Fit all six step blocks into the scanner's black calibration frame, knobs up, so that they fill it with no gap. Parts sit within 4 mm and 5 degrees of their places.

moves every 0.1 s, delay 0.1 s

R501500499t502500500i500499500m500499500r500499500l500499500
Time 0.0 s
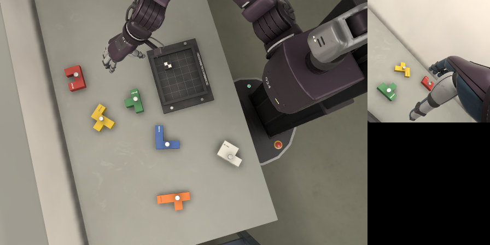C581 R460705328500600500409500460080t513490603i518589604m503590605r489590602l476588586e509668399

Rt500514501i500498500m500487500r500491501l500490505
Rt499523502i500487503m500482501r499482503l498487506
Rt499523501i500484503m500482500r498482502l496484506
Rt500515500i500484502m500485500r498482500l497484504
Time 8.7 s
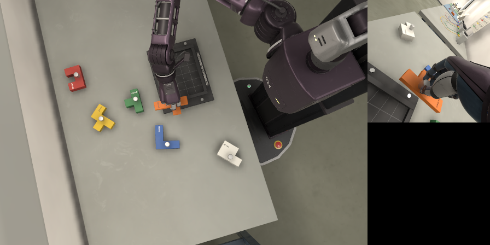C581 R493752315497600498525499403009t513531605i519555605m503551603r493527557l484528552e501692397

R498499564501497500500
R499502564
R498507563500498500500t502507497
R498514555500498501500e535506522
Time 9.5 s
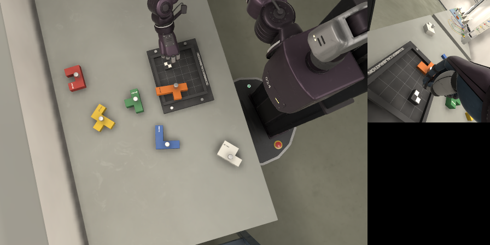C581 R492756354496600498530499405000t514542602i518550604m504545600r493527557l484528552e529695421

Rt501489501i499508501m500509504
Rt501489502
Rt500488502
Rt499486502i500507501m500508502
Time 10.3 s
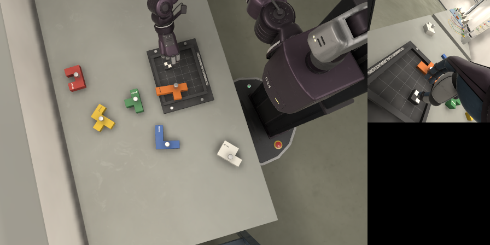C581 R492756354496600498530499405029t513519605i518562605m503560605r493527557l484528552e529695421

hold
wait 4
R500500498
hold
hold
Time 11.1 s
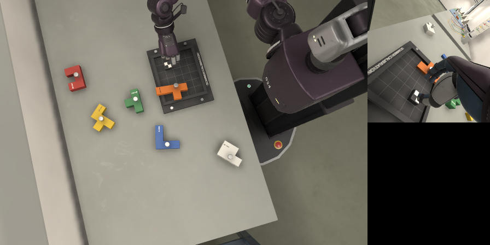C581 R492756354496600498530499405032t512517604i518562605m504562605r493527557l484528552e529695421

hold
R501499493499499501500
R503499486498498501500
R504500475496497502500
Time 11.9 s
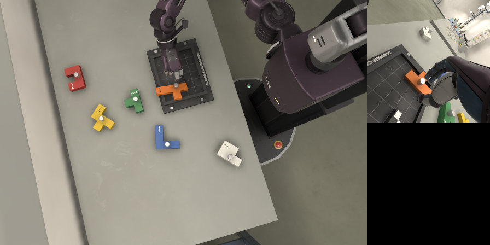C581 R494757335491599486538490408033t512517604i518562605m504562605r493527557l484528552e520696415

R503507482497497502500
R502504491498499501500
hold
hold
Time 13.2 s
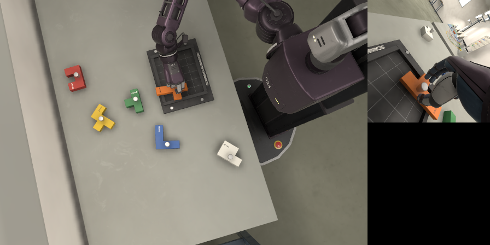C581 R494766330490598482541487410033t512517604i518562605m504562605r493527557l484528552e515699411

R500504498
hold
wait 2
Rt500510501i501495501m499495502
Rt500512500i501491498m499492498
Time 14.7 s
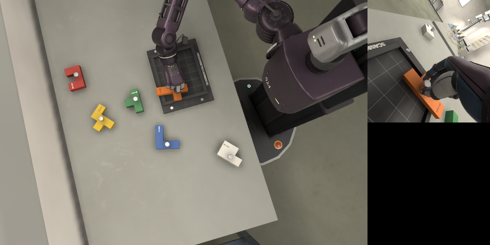C581 R494768329490598482541488410010t513530605i519554605m504551603r493527557l484528552e514700410

hold
R501497499501500499500
R501494499502500499500
R500488499503500499500
R500483499504500498500
R501480499504500498500
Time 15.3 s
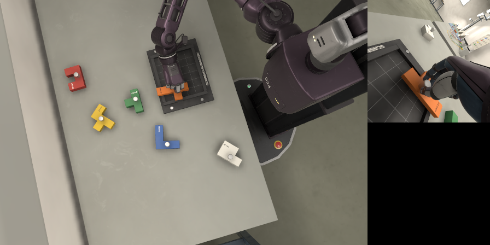C581 R494764330492599485541490409009t513531605i519554605m504551603r493527557l484528552e514699410

R501479498504500498500
R500479498504500498500e497490499
R500480498505500497500
R501482499505500497500
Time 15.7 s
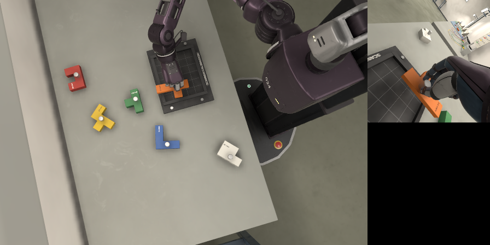C581 R494756329495599491541494409009t513531605i519554605m504552603r493527557l484528552e513695409

R501486499505500497500
R500492499504500498500
R500497498504500498500
hold
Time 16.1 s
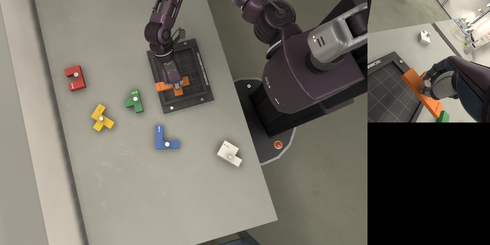C581 R494751330499600497541498409009t513531605i519554605m504552603r493527557l484528552e511694408

R501499499502500499500
hold
hold
R500499505
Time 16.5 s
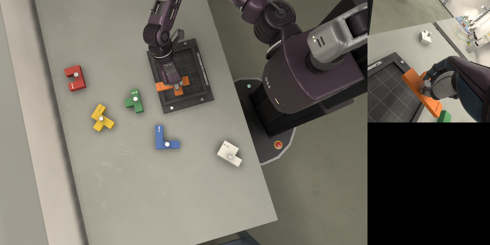C581 R494751329500600500541500409009t513531605i519554605m504552603r493527557l484528552e510694407

R499499514499499501500
R498499528499498502500
R498500541499498502500
R497503551499497502500
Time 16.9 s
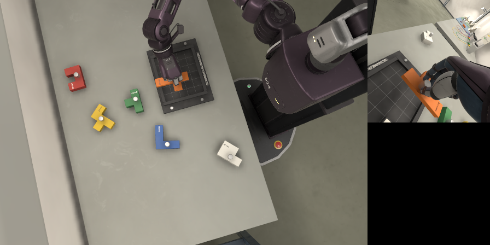C581 R493751336499600499542500409009t513531605i519554605m504552603r493527557l484528552e515694411

R497507553499496502500
R497515544499497502500
R497521532
R498520518500499501500
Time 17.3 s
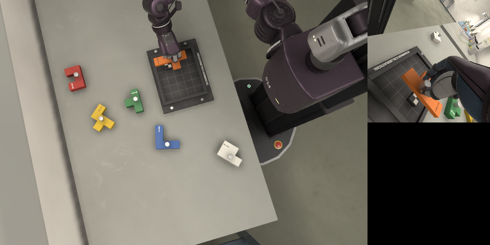C581 R492756358496600496546499411009t513531605i519554605m504552603r493527557l484528552e528695420

R500513507
R501506501
hold
hold
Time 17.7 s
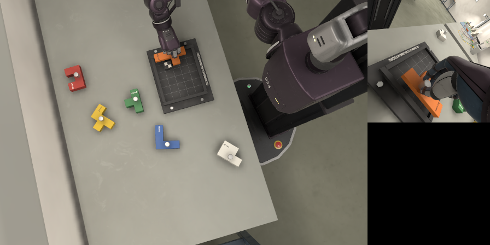C581 R491761361495600496546499411009t513531605i519554605m504552603r493527557l484528552e529695420

hold
R500500499
R500502499
R500504499
R501504499
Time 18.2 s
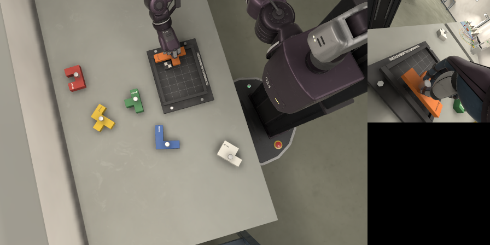C581 R491762361495600497546499411009t513531605i519554605m504552603r493527557l484528552e528696420

R501504499
R501503499
R500502499
R500502499
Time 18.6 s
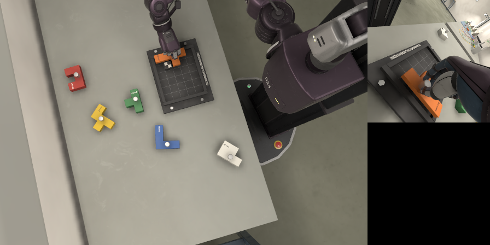C581 R491764361495600497546499411009t513531605i519554605m504552603r493527557l484528552e528696420

R501502499
R501502499
R500502499
R500502499
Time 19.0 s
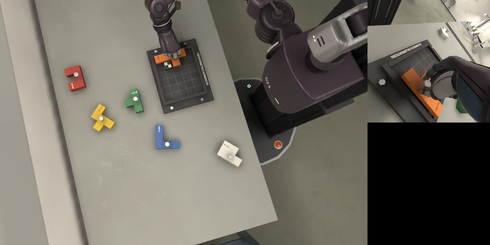C581 R491765361495600497546499411009t513531605i519554605m504552603r493527557l484528552e527696420

R500502499
R501502499
R501502499
R501502499
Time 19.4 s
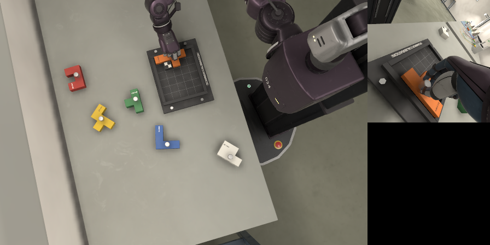C581 R491766361495600497546499411009t513531605i519554605m504552603r493527557l484528552e527696420

R500503500
R499503500
R499502500
R499502500
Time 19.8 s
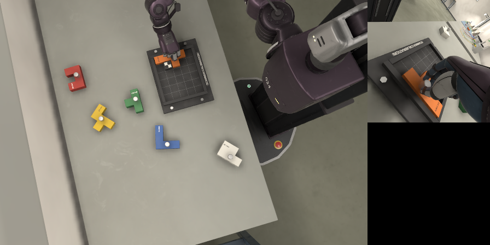C581 R491768361495600496546499411009t513531605i519554605m504552603r493527557l484528552e526696419

R499502500
R500503499
R501499499
hold
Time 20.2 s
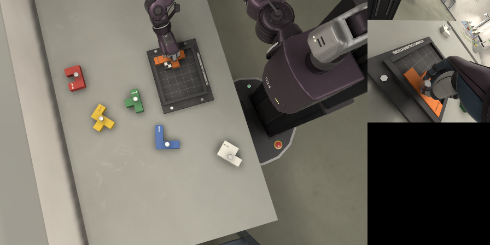C581 R491769361495600497546499411009t513531605i519555605m504552603r493527557l484528552e526697419

hold
hold
hold
hold
R500499500
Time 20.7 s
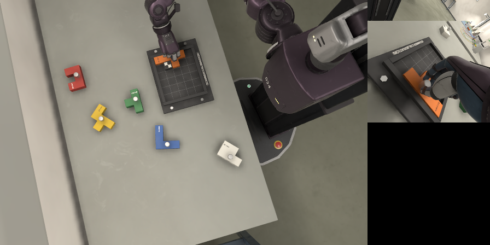C581 R491769361495600497546499411009t513531605i519555605m504552603r493527557l484528552e526697419

R500499500500500501500
R499500500
R500501500
R500502500
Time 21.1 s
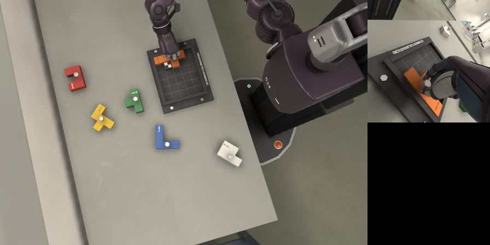C581 R490769362495600496546499411009t513531605i519555605m504552603r493527557l484528552e526697419

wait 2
Rt502514495i499493498m500495498
Rt502489500i500505500m500505499
Rt504490500m501505499
Rt506490500i499505499m502505499
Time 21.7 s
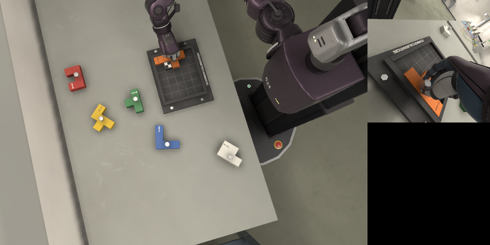C581 R490769362494600496546499411011t513531605i519556605m503553603r493527557l484528552e526697419

R501500499t501487500i500505499m502505499
Rt497492500i500503500m500506500
Ri500501501m499506501
Rt497499500m498503502
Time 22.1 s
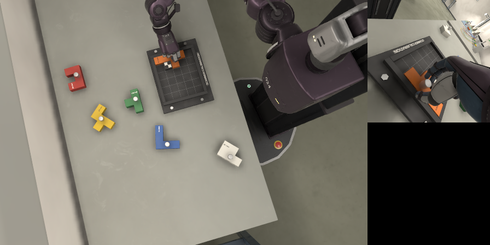C581 R490769362494600496546499411033t515516605i519563604m505561602r493527557l484528552e526697419

Rt498501500i499499501m499500502
hold
Ri499500500m500499501
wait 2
R500493498
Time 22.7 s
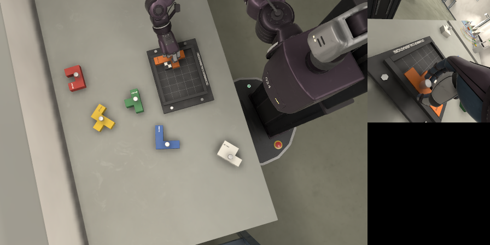C581 R490769362494600496546499411033t513516605i518562605m504562605r493527557l484528552e526697419

R500486496
R500480489501499500500
R500477478501498500500
R498484463500497500500
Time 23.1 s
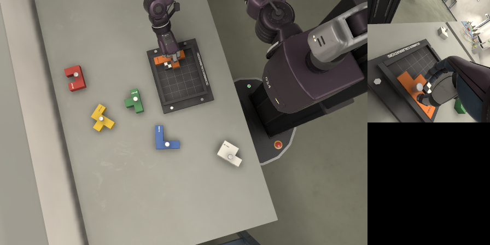C581 R490762357494600497548500412033t513516605i518562605m503562605r493527557l484528552e525696419

R498493450500497499500
R497499440501497498500
R497500435501496499500e457501462
R497500432500496499500
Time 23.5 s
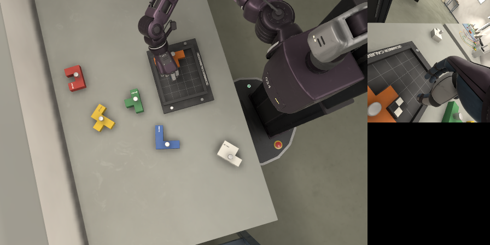C581 R489760333496600498552500415033t513516605i518562605m504562605r493527557l484528552e509697406

R497499433500496499500
R498499432500496499500
R498499432500496499500e469503441
R497500432501496500500e474502437
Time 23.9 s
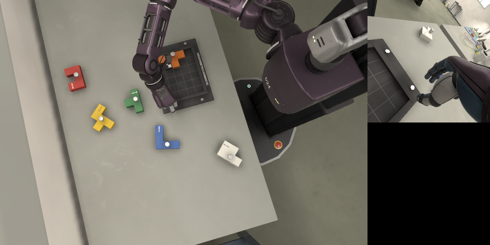C581 R488760305499600499557500418033t513516605i518562605m504562605r493527557l484528552e494698383

R497500435501496500500e481504438
R498503442500496500500e488505444
R499505452500497500500
R499506467500498500500
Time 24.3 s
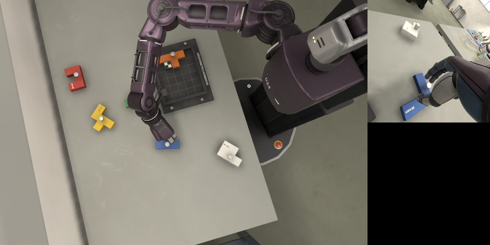C581 R486761281500600501562501422033t513516605i518562605m504562605r493527557l484528552e488700358

R499506480
R500504491
hold
hold
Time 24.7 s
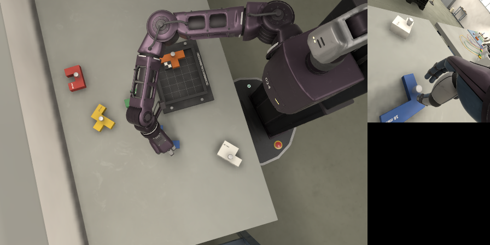C581 R486763275500600500563500422033t513516605i518562605m504562605r493527557l484528552e488702352

hold
hold
R501504499
R501510499499499500500
R502515499
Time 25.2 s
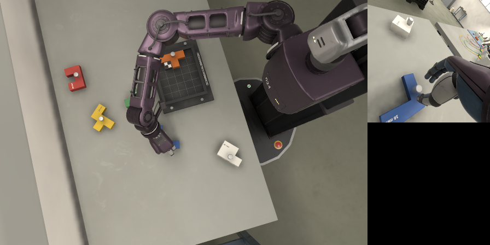C581 R486764275500600500563500422033t513516605i518562605m504562605r493527557l484528552e488703352

R502517500500500500500
R501514500
R501509499
R501504499
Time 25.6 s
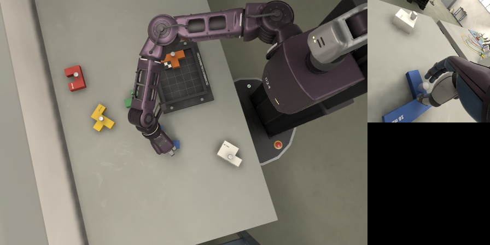C581 R486771275500600500563500422033t513516605i518562605m504562605r493527557l484528552e488707351

hold
hold
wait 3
R502499500
hold
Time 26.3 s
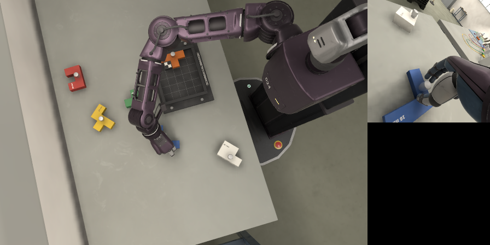C581 R486771275500600500563500422033t513516605i518562605m504562605r493527557l484528552e488707351

hold
hold
Rt500512500i500495501m499495501
Rt500515499i501491499m500492498
Rt500515498i501490498m500491497
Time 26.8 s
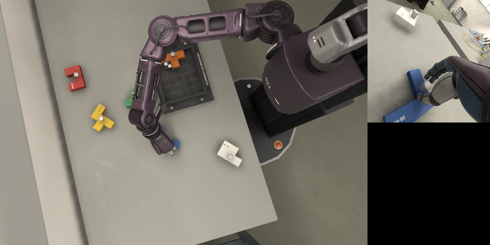C581 R486771275500600500563500422021t513525605i518558606m503558605r493527557l484528552e488707352

Rt502516497i500490498m500491497
Rt502517496i499491498m500493498
Rt502518494i499491497m500493498
Rt501519494m501492497
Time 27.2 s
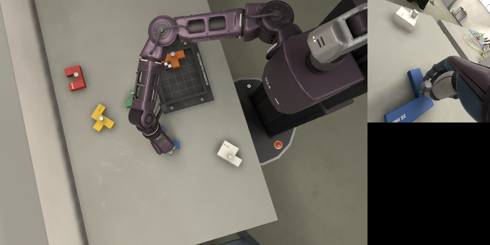C581 R486771275500600500563500422009t513531605i519554605m503552603r493527557l484528552e488707352

Rt501519493
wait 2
R502493505500499500500t500519493e499492507
R504484513500498500500
R505470525501497501500
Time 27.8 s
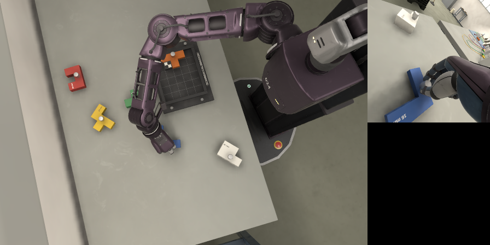C581 R487770277500600500564500423010t512531605i519554605m503553604r493527557l484528552e488706352

R507462536501495501500
R508464547501493501500
R510473554502492501500e509483547
R510487557502491501500e513487548
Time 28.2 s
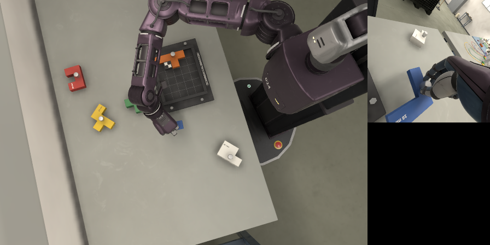C581 R489756294498600500569502428010t512531605i519554604m503553604r493527557l484528552e489698367

R511499558502491501500
R510512552502492500500
R508519543501494500500
R505519530501496500500
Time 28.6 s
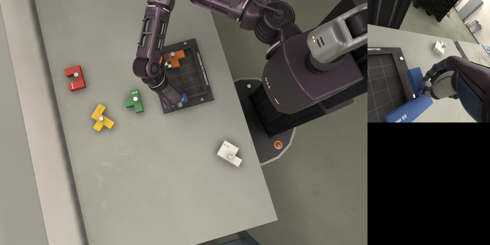C581 R493759318496600502578504437010t512531605i519554604m503553604r493527557l484528552e497697389

R504513518501497500500
R502506507
hold
R501499500
